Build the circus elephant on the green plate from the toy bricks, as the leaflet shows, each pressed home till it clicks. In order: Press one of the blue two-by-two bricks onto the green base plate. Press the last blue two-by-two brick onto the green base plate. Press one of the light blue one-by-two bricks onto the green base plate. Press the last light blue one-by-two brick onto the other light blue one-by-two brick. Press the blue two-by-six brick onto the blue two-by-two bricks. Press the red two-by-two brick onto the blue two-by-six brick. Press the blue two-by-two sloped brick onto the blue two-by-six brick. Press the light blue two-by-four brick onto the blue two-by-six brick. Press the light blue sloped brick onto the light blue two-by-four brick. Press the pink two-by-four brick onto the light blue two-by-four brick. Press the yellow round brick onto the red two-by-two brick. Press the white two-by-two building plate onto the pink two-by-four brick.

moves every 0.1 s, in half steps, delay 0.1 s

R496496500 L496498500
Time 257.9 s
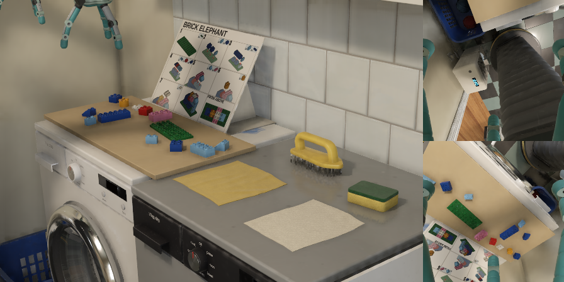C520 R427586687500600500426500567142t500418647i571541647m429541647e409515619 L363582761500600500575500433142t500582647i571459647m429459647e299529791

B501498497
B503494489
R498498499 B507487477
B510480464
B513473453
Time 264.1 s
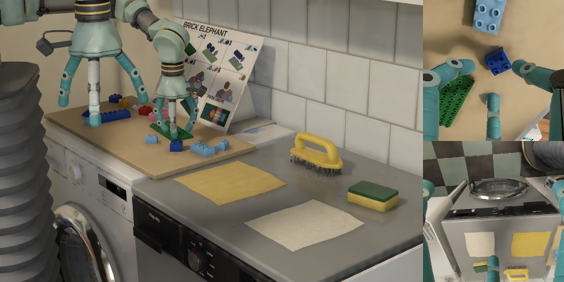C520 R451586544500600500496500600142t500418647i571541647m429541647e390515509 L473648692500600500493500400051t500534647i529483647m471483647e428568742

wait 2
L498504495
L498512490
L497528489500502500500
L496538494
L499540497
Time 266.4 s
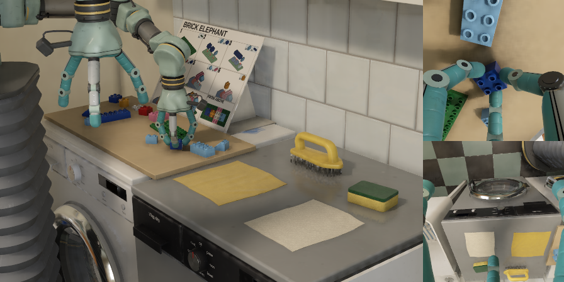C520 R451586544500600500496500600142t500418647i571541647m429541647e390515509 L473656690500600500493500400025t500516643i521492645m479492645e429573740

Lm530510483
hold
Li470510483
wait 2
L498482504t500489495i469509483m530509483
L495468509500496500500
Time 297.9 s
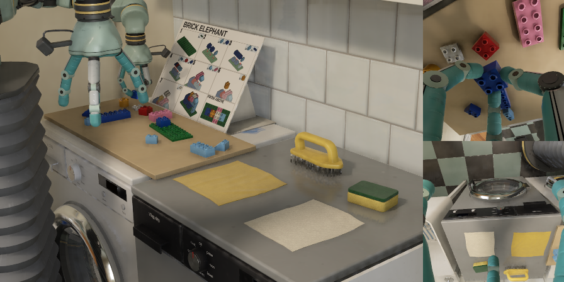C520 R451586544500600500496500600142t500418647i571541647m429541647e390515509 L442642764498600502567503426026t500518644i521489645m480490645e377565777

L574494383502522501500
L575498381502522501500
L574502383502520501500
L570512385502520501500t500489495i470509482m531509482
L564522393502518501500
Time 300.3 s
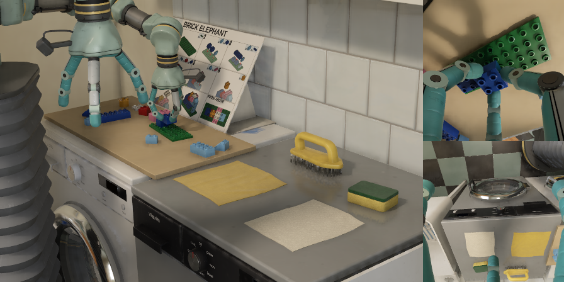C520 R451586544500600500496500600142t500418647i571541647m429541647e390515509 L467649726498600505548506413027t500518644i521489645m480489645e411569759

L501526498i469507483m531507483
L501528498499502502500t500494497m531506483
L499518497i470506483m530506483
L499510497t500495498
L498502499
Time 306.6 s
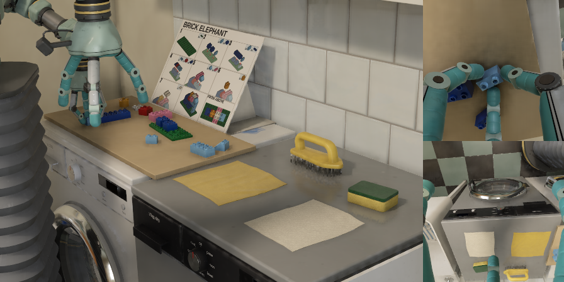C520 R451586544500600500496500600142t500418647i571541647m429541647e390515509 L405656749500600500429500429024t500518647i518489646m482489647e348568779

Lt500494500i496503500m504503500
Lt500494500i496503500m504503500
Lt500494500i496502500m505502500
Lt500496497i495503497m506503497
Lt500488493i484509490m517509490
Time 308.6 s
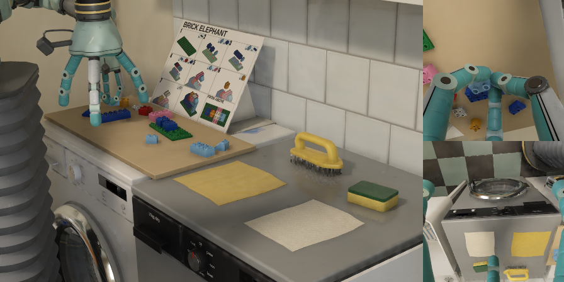C520 R451586544500600500496500600142t500418647i571541647m429541647e390515509 L425640738502600503423503436004t500504643i513495645m488495645e366565779

L621512427504516493500e651488452
L620514429504516493500t500490494i469509479
L620518429503516495500
L620520429503516495500
L617526430501516494500
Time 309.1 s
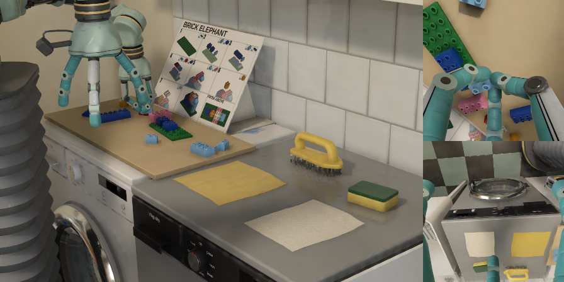C520 R451586544500600500496500600142t500418647i571541647m429541647e390515509 L449643724506600505417508445004t500503643i513495645m488495645e396562770

L611528433501514494500
L589528445501512494500t500491494i470508479m530508479
L566526460503508495500t500491495i469508479
L537518476t500492495
hold
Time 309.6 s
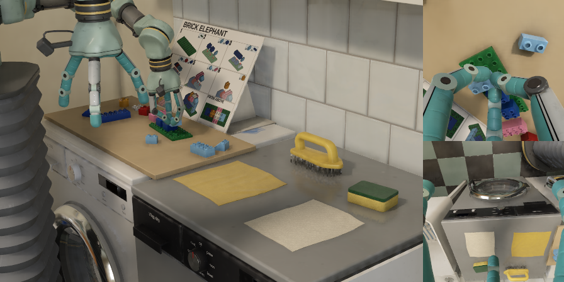C520 R451586544500600500496500600142t500418647i571541647m429541647e390515509 L469649712509599506413511452004t500503643i513494645m488495645e415565756

Li470508480
Lm531508479
Lt500493496i469508479
Lm531507479
L497502505501502498500i469507479
L495508513501504498500m531507478
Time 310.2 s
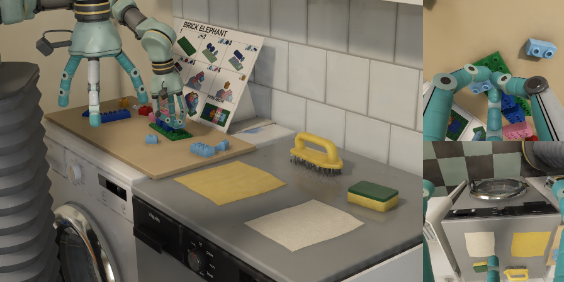C520 R451586544500600500496500600142t500418647i571541647m429541647e390515509 L470650711510599506413512452004t500504643i513494645m488495645e417566755

L494516517502504496500t500494496
L494522512t500494497
L495524509
L497522505t500495497m532507478
L498516504
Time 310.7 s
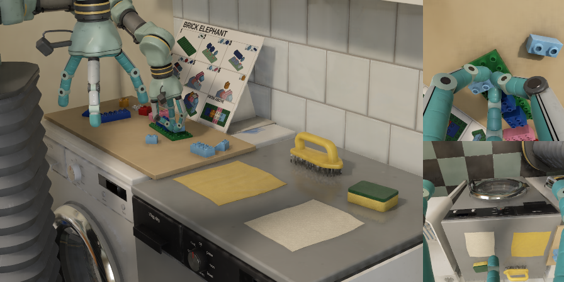C520 R451586544500600500496500600142t500418647i571541647m429541647e390515509 L470653713512599506412513454004t500504644i513494645m488495645e416568756

Li468507479
hold
Lt500496498m532506478
Li468506479
hold
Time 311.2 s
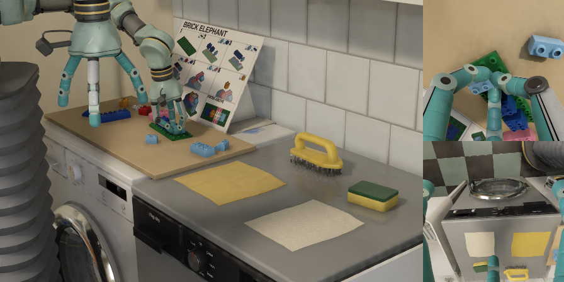C520 R451586544500600500496500600142t500418647i571541647m429541647e390515509 L470655714512599507412514454005t500504643i513494645m488495645e416569756

hold
L497500501t500497498i468506478
L498498499
L498500499
L496506498
Lt500497499
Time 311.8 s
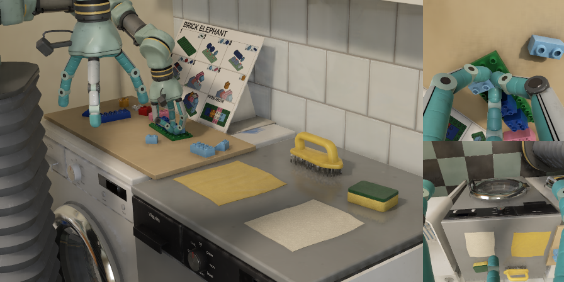C520 R451586544500600500496500600142t500418647i571541647m429541647e390515509 L470655714512599507412514454005t500504643i512494645m488495645e416569755

hold
hold
hold
L497500501498498504500
L497496501497498505500
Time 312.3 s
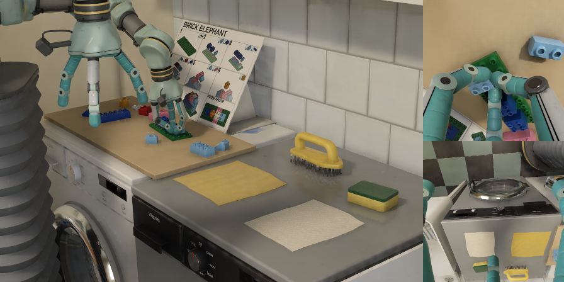C520 R451586544500600500496500600142t500418647i571541647m429541647e390515509 L470655713512599507412514454005t500504644i512494644m487495645e416569755

L497498501
L496502498498500504500m533506477
L496504498
L496504498499500502500
hold
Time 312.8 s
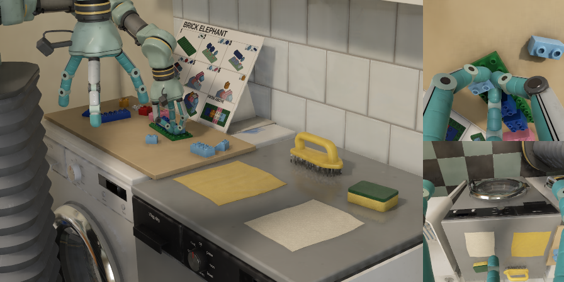C520 R451586544500600500496500600142t500418647i571541647m429541647e390515509 L470655713510599506412511453005t500504644i512494645m487495645e416569755

hold
hold
L496510498
L496516498
L496522500
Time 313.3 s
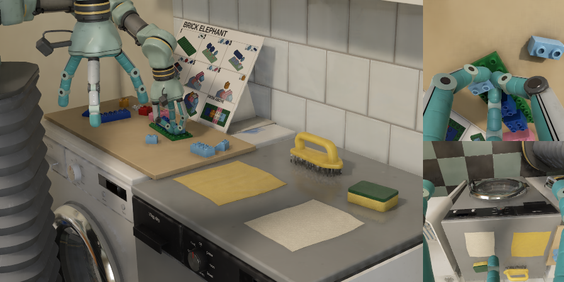C520 R451586544500600500496500600142t500418647i571541647m429541647e390515509 L470655713510599506412511453005t500504644i512494644m487495645e416569755

L496524500
L496524500t500485489i475513483m526513482
L496524500
hold
Lt500488492
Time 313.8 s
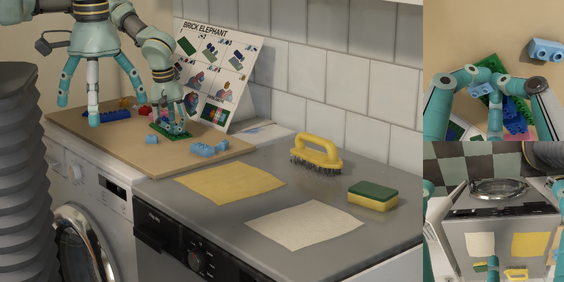C520 R450586544500600500496500600142t500418647i571541647m429541647e390515509 L470656713510599506412511453002t500501641i512496643m486497644e417570755

Lt500491494i479510485m522509485
hold
Lt500507507i502497504m499495504
L497496501
L497490501t500506506i501498504m500496504
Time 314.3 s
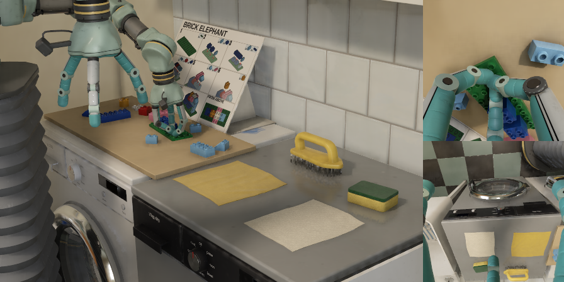C520 R451586544500600500496500600142t500418647i571541647m429541647e390515509 L469657713510599505412511453000t500499640i509497643m490499643e417571755

L495490493505504498500t500504504i499499502m503497502
L489494483512510495500i497500501m504498501
L488498480i495501500m506499500
L488504485509508496500m507500499
Li493502499m508501499
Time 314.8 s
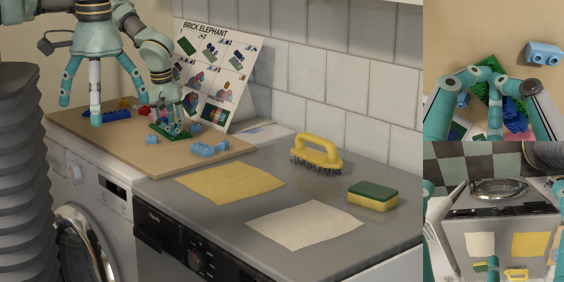C520 R451586544500600500496500600142t500418647i571541647m429541647e390515509 L469656711512599509411515457000t500501644i511496647m488497648e418569754

Lt500501501i494502497m508501497
Lt500493496i483508490m519507489
L496504500499500502500t500485490i473514480m529513479
Lt500482487i469517475m532515474
hold
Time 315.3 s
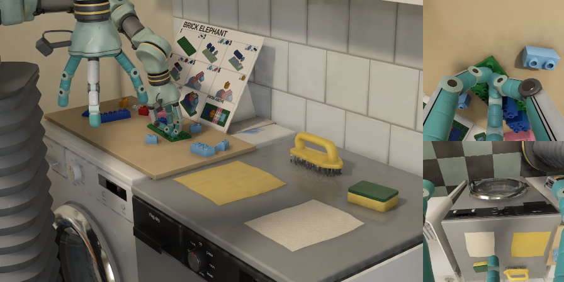C520 R451586544500600500496500600142t500418647i571541647m429541647e390515509 L468656710513599511410516459000t500499644i509495647m490498647e418569753

hold
L491496486505504498500
L497498501500500500500
hold
hold
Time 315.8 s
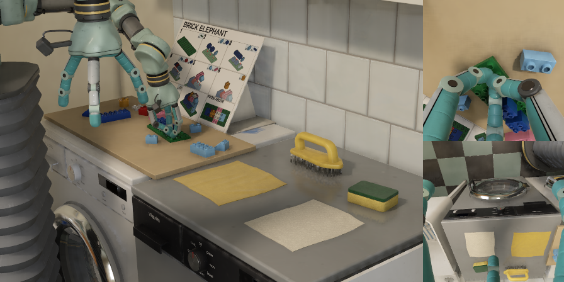C520 R451586544500600500496500600142t500418647i571541647m429541647e390515509 L468656710513598511410517460000t500498643i508496647m491498647e419569752

hold
hold
L499496502
L497486501t500487491i474514480m527512479
L497474501499500502500t500500498i486507490m514505490
L499456502488500514500t500514503i501499498m500497498
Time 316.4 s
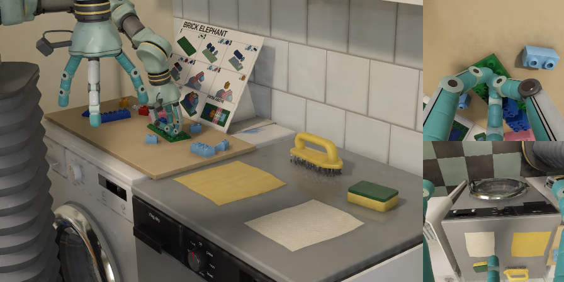C520 R451586544500600500496500600142t500418647i571541647m429541647e390515509 L468655710513599510410516459000t500498643i509496647m491498647e418569753

L502444501480500526500t500517504i505496500m496494500
L504452502478500525500t500515504m496494500
L501470498485500517500
Lm498498500
L498494499
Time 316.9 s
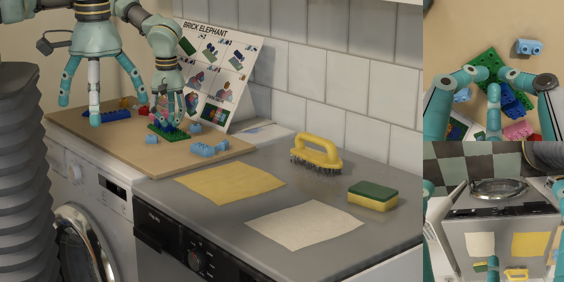C520 R451586544500600500496500600142t500418647i571541647m429541647e390515509 L468648710500600500409500458015t500516647i513492647m486493646e418565754

hold
hold
L504498506500474500500t500508500i507496500m493496500
L508496511500450500500t500513500i511493500m489494500
L513496514500428500500
L513496514500420500500
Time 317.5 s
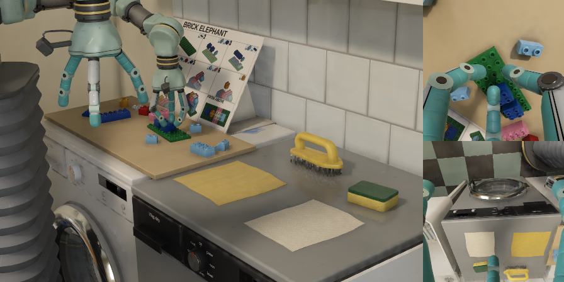C520 R451586544500600500496500600142t500418647i571541647m429541647e390515509 L469648711500600500414500449029t500523647i519489647m481489646e418565754

L515496514500416500500
L514496516500416500500
L514496516500418500500
L514494516501418498500
L514494516501418498500
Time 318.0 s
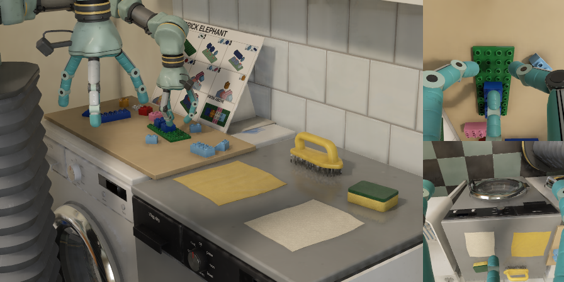C520 R451586544500600500496500600142t500418647i571541647m429541647e390515509 L472647714500600499454499411041t500529647i525485647m475486646e418567754

L516494517500418500500
L516494517500418500500
L516494517500418500500
L514494516500418500500
L514496516500418500500
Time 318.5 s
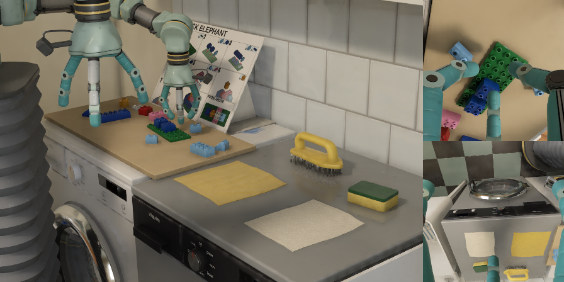C520 R451586544500600500496500600142t500418647i571541647m429541647e390515509 L476646717500600500509500400042t500529647i525485647m475486646e418569754

L514494516500418500500
L516494517500418500500
L517494515501418498500
L516496517501418498500
L517496515500418500500
